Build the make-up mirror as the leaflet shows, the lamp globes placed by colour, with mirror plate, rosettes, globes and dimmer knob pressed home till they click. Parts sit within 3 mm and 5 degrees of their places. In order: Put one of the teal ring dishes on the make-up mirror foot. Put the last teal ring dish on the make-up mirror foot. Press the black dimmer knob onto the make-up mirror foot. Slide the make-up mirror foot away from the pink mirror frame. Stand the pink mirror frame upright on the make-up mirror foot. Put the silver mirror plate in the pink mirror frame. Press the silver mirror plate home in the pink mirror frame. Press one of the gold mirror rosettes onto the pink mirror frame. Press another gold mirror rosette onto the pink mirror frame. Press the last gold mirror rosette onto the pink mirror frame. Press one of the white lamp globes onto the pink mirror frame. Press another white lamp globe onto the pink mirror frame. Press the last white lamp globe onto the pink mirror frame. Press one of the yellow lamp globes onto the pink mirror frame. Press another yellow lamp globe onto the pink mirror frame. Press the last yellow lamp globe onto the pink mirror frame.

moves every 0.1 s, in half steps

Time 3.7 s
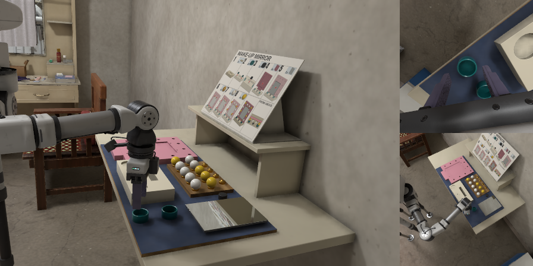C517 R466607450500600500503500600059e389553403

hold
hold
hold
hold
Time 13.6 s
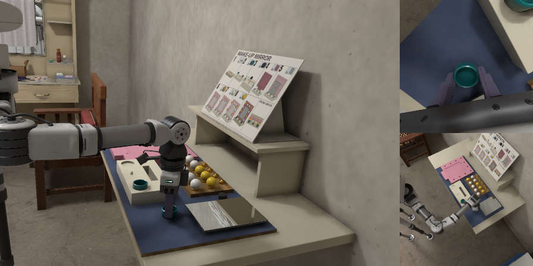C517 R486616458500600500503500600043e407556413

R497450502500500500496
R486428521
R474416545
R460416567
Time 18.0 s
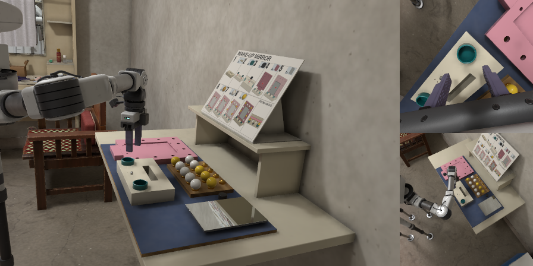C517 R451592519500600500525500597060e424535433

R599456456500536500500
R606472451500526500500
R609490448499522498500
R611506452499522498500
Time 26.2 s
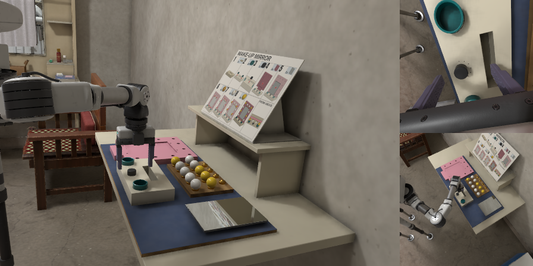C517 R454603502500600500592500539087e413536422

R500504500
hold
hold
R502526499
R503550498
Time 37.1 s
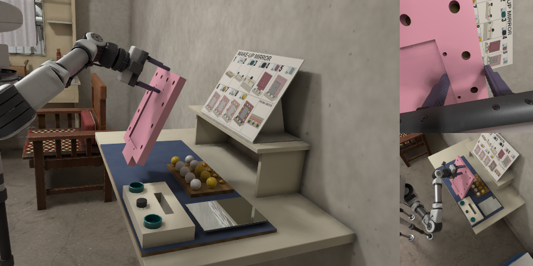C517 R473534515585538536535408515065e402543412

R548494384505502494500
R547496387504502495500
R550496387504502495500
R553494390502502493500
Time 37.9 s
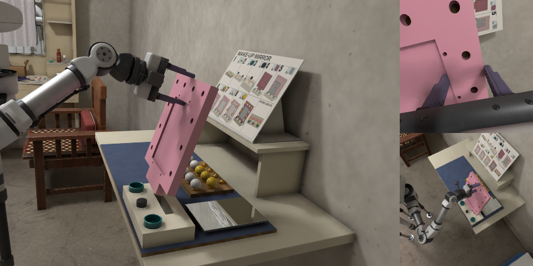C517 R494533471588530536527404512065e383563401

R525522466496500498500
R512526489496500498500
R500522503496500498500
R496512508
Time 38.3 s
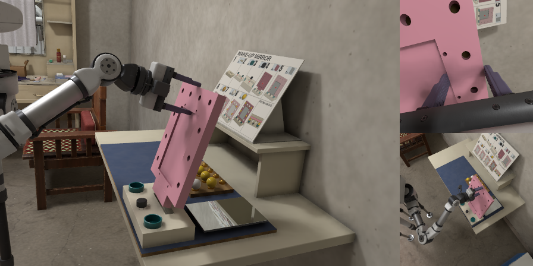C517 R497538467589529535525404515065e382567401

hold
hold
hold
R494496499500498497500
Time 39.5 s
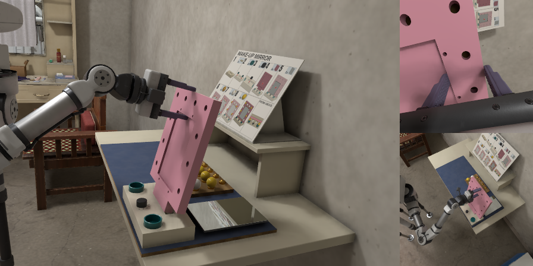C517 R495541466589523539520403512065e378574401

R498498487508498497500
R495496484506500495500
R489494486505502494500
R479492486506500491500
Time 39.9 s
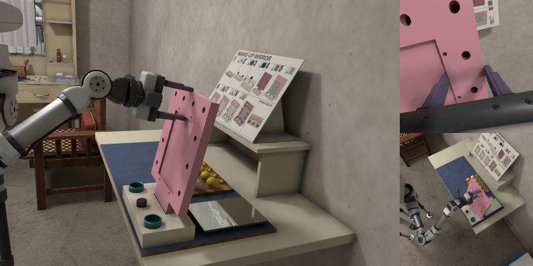C517 R493540463590518540516402508065e376578401

R474494485506500488500
R470496487505500486500
R469496488505500486500
R469496488506500485500
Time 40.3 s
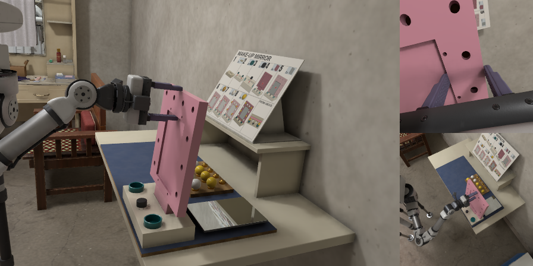C517 R487540460591508541507400503065e369586401

R469498486506500485500
R470502487505500486500
R472502489503500488500
R478504491503500490500
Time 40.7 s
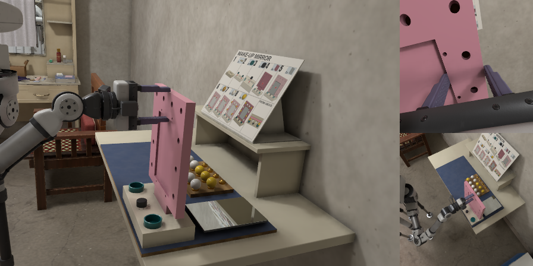C517 R481540458591500541499400500065e362595404

R485504494
R492502496500500497500
hold
hold
hold
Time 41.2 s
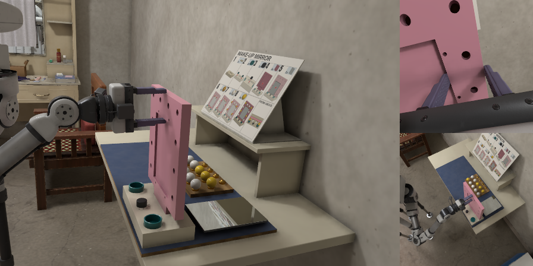C517 R480541457591497541497400499065e360598405

R499504498
R496512498499500498500
R496516498
R499518498
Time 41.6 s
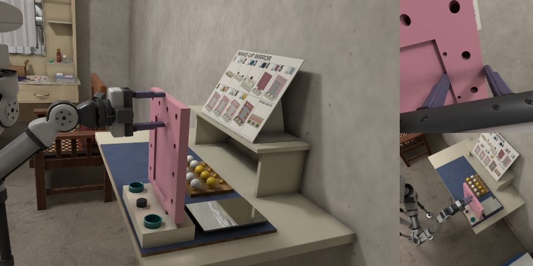C517 R479544457591496541496400499065e358600406

R500516500
R498512501
R498508501
R498506501500500500515
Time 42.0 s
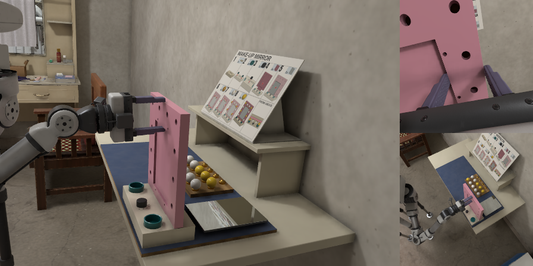C517 R479547457591496541496400499065e357603407

R500504500
hold
hold
R497502500498500501500
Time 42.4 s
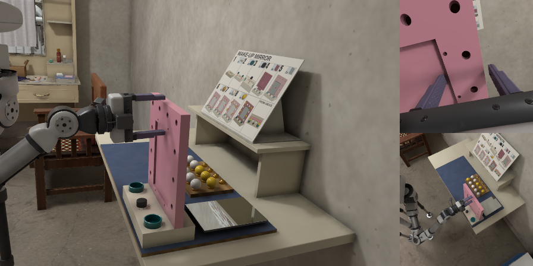C517 R479547457591496541496400499080e357603408

R481498492496500511500
R467490482490500523500
R466474475485500534500
R475460474484500542460
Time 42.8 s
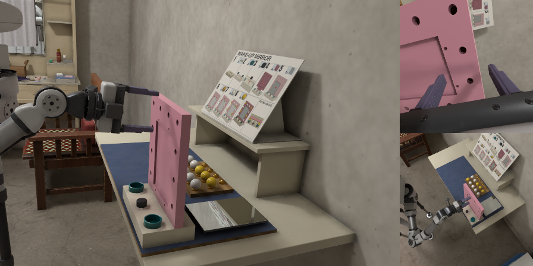C517 R473544453590516540515401507080e353591402

R487452472482500546460
R493450470481500544460
R500452470483500540500
R508456474485500536462
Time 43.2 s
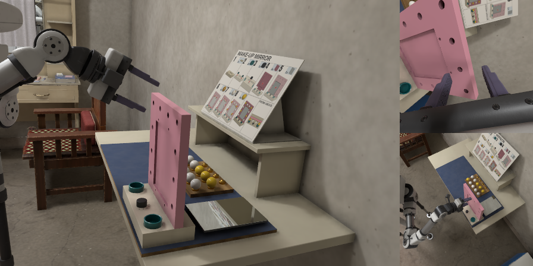C517 R472534447580548536544412519050e357561396

R509466478489500528500
R506476485493500518500
R503488490496500508500
hold
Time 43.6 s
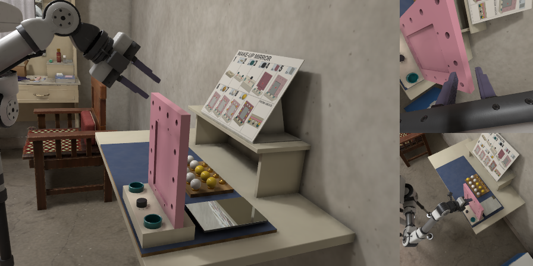C517 R473529444573559534554419523034e362548397

hold
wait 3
B501499500
B503495500
B507488500
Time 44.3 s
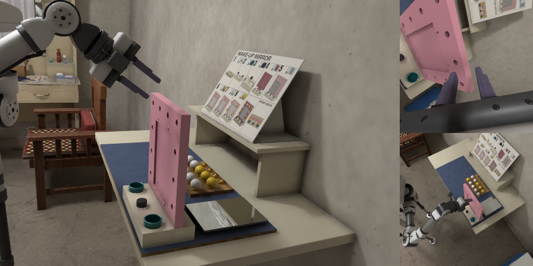C517 R474529444574559534554419523034e362548396

B511482500
B515476500
B519472500
B521467501
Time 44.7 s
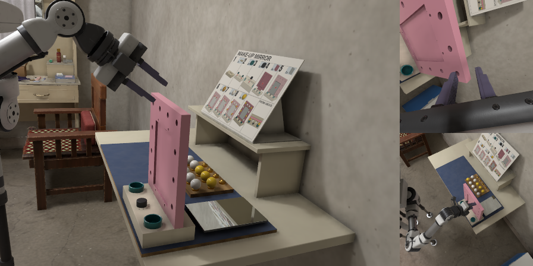C517 R479529434574559534554419523034e368548387

B523463501
B525460500
B527459500
B527458500
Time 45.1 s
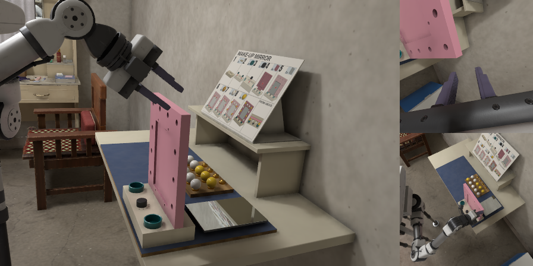C517 R489529417574559534554419523034e378548370

B527458501
B527458501
B526459501
B524462500
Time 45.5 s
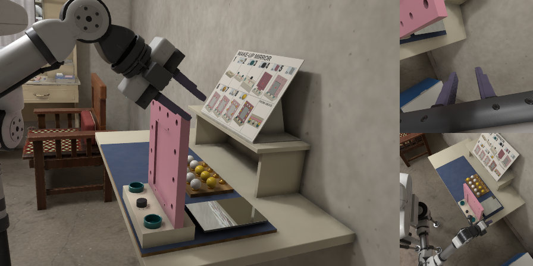C517 R500529399573559534554419523034e389548352

B522466500
B519470500
B516474500
B513480500
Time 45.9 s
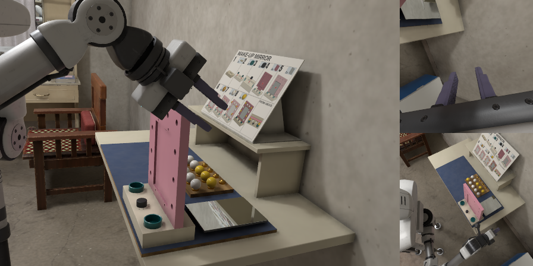C517 R508530386573559534554419523034e397548338

B509486500
B505492500
hold
hold
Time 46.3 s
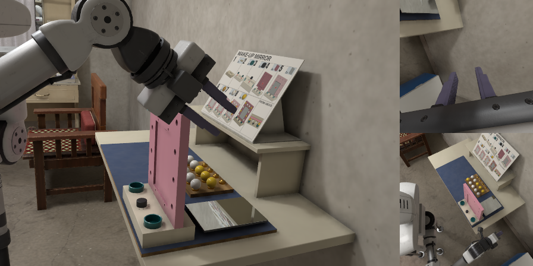C517 R510529381573559534554419523034e399548334

hold
hold
hold
R509504488509502508500
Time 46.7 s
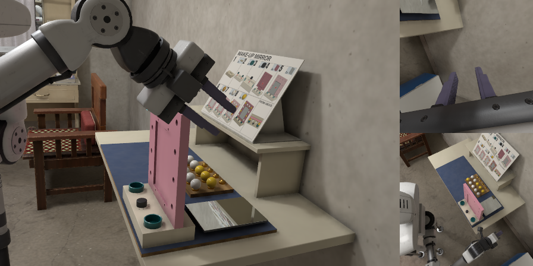C517 R510529382573559534554419523034e399548334

R517508480519506518500
R526518481528510531500
R528530491536514541500
R532542509538518547500
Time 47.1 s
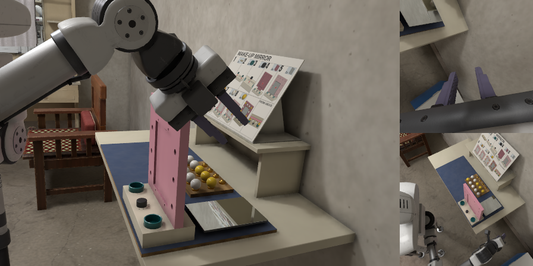C517 R515533378563565542571429504034e406546335

R533552528537520550487
R532562546537520552500
R530572557532520553500
R533580568528522554500
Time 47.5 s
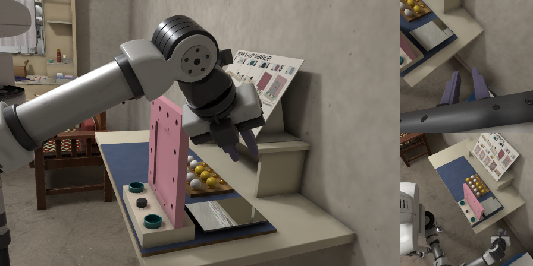C517 R522546387543573553590463477021e418545339

R535584574525522554500
R534584579521520552500
R532584579517520550500
R530582580514520549500
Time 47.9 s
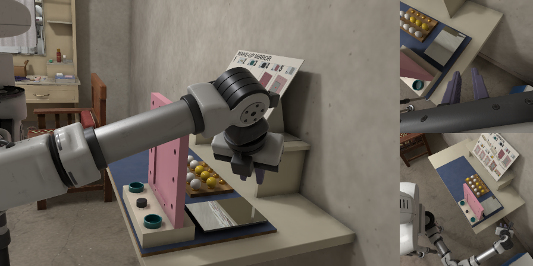C517 R529564403523577560592504460021e433546344

R530582580512520549500
R529582578510522550500
R528584577507522550500
R525586576504520552500
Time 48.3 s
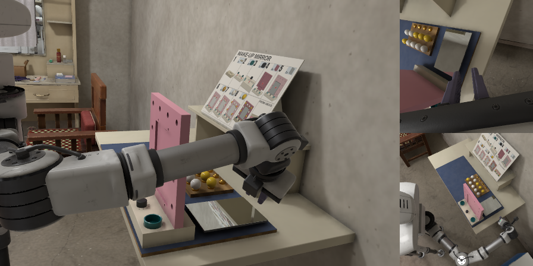C517 R535581420504577564576540448021e448551354

R522588576502520553500
R516588575501522554500
R511588572497520552500
R503576560495516546500
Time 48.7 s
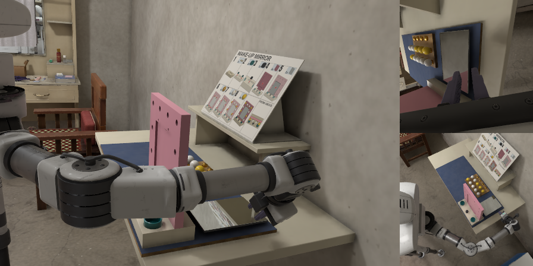C517 R539600436483573566546565440021e463558369

R498564547495514536500
R496546531497510522500
R494532519497506512500
R496516511499502506500
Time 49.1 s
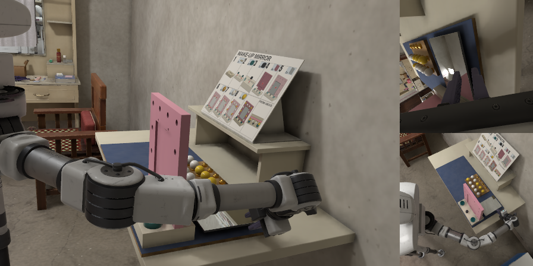C517 R538611443473571565528571435021e468563376

hold
hold
hold
R494508512
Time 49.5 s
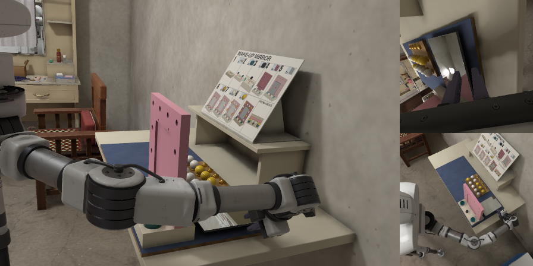C517 R538611444473571566528571435021e468563377

R488516524
R491518524
R495514514
R496508511
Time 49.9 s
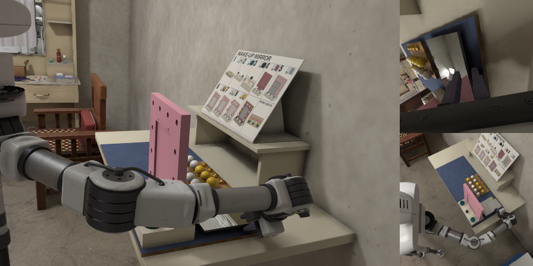C517 R536615448473571566528571435021e468565377

R494504512
R495502514e500492500
R494500512
R496494511
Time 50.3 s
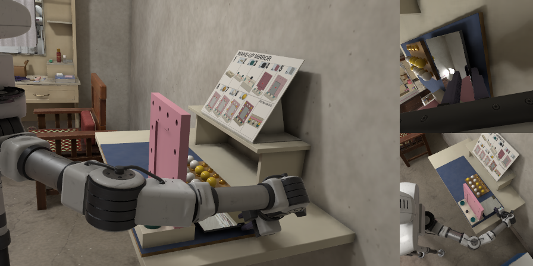C517 R535615450473571565528571435021e468564377

R494490509504500502500
R494482512508500504500
R494478515512498506500
R491474522518498507500
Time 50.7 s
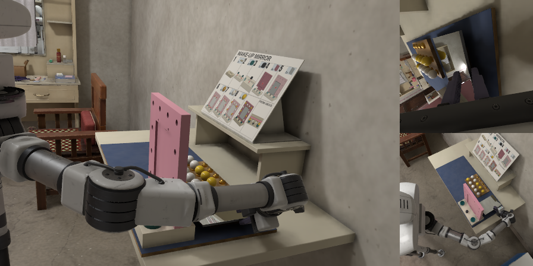C517 R534612453471567569526575439021e468565377

R489472526520500507500
R486472531522500509500
R486472535523500510500
R485476536520500510500
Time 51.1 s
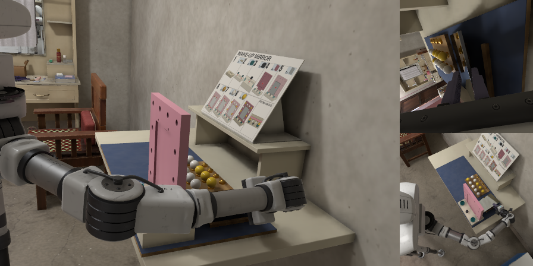C517 R531606459467553578521585451021e468569377

R485480534519500508500
R488486527515500506500
R490494523511500504500
R492500516507500502500
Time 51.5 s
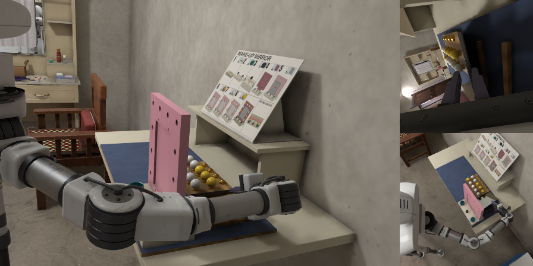C517 R529603465465543583517590461021e468573378

R494504512505500504500
R496504508505500504500
R496504505504500502479
R500508500
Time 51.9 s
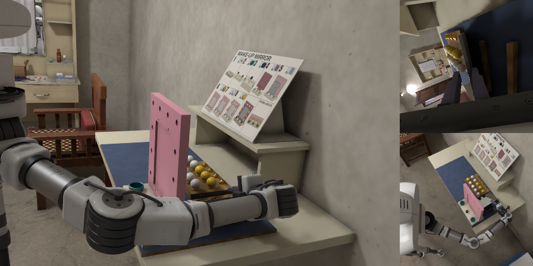C517 R528604467464540584516592464021e468575378

R500510497
R500508497
hold
hold
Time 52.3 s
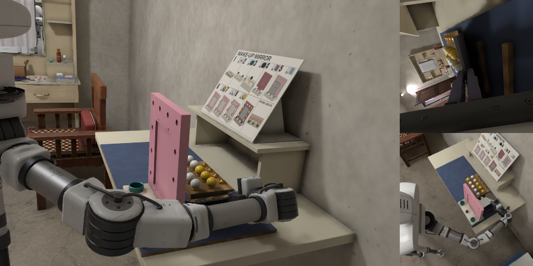C517 R528606467464539585516592464006e468576378

hold
hold
hold
R506474491505500496500
R510446477510498490500
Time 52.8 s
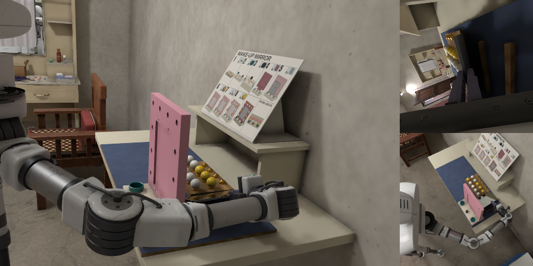C517 R529602465465539585518592465006e467576378

R513424448516496478500
R516416421523496470500
R520422400526498465500
R521432394527500462500
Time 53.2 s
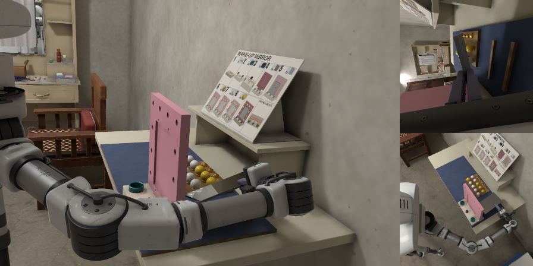C517 R532586448471533590540589480006e463573371

R517442390526502461500
R510446387523502460500
R497448382523502458500e456502455
R481448382523502458500
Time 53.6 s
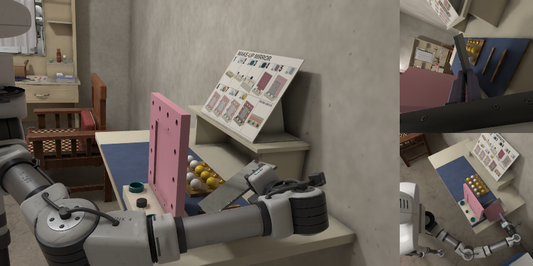C517 R533575424482525595566575493006e456573362

R460450387525504456500
R444456395523502458500
R428464404523502458500
R412470413522500459500
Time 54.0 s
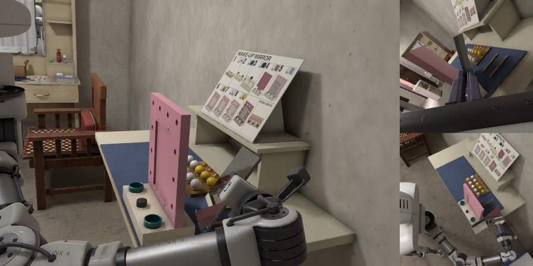C517 R520566402491514599586551501006e441579351

R401476424522500459500
R390478437520498460500e407558472
R386484461520492460500e414560485
R388492487519488458500e428568501
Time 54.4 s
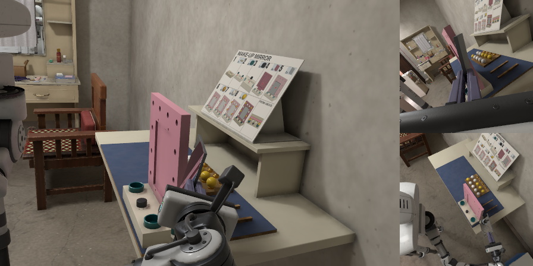C517 R497562391491503600597522508006e421592345

R402508529517482462500e453572518
R418518567513476468500e476568528
R432524596510472473500e496560535
R443526610508474477500e506556538
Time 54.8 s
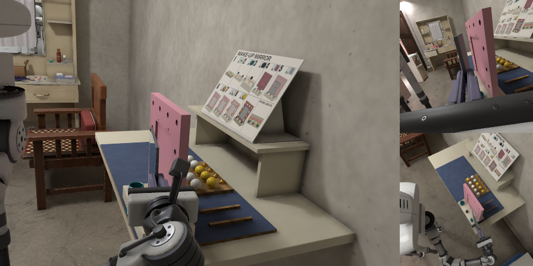C517 R480566405475500597597497525006e414606350

R455524619507480480500e511552542
R464520622508484481500e516548541
R473514613506490485500
R479512596504494489500
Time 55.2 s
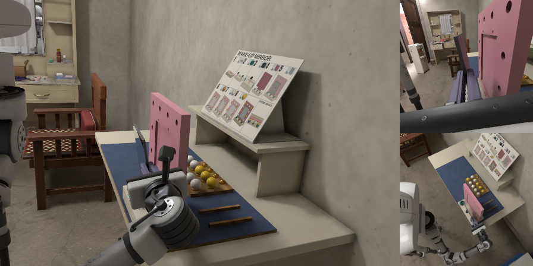C517 R473570429466500594593483533006e416616358

R487506570505496494500
R496504548505498496500
R499502526
hold
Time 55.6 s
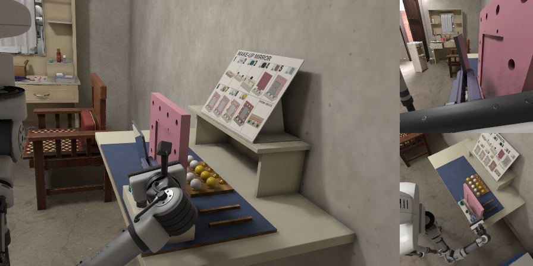C517 R472571437465499594592479534006e418619362

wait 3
R503500500 B499501500
R506498498 B497502500
R508498497 B496502500
R509498496 B495502500
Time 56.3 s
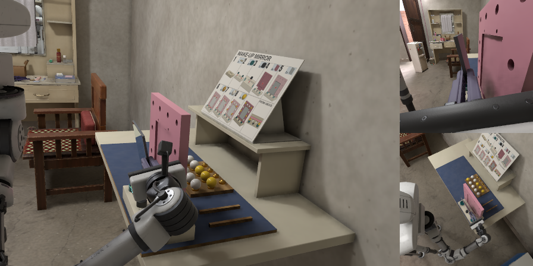C517 R472571437465499594592480534006e418619362

R512500493 B494503500
R515498494 B493504500
R517498492 B492504500
R518498491 B490504500
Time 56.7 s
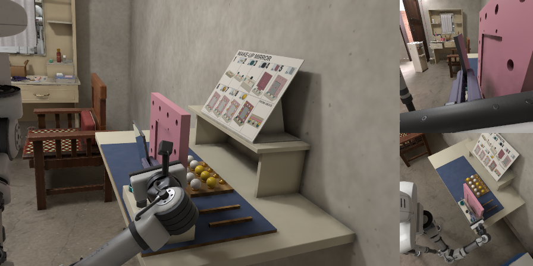C517 R472571438465499594592480534006e417617363

R520498487 B489505500
R522498489 B488506500
R524500489 B488506500
R526500488 B487506500
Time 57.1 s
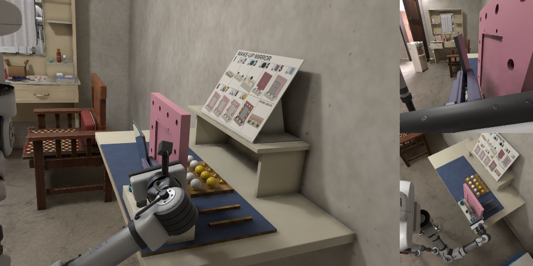C517 R472571438465499594592480534006e415615365

R526498485 B487506500
R528498487 B486507500
R529498486e518480494 B485507500
R529498486 B485507500
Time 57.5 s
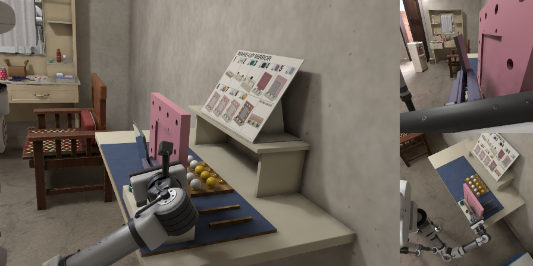C517 R472571437465499594592480534006e413612367

R529498486 B485507500
R531500484 B484508500
R531500484 B484508500
R529498486 B484508500
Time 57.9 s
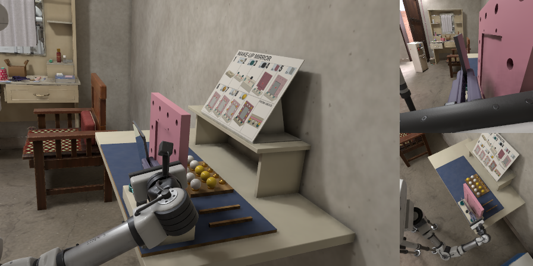C517 R472571437465499594592480534006e411608371

R531498484 B485507500
R531498484 B485507500
R529498486 B485507500
R528500487 B486507500
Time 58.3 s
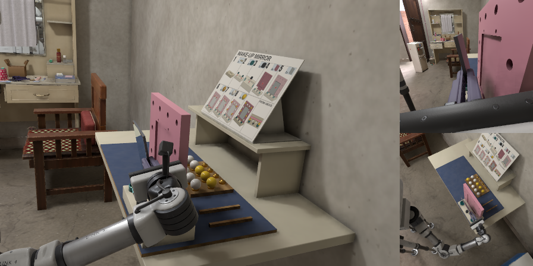C517 R472571437465499594592480534006e409605374

R526498488 B487507500
R526498488 B487506500
R524500489 B487506500
R522498489 B488506500
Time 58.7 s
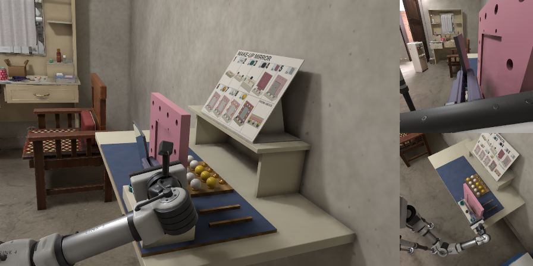C517 R472571438465499594592480534006e408601378

R520498490 B489505500
R520500490 B491504500
R517498490 B492504500
R515498494 B493504500
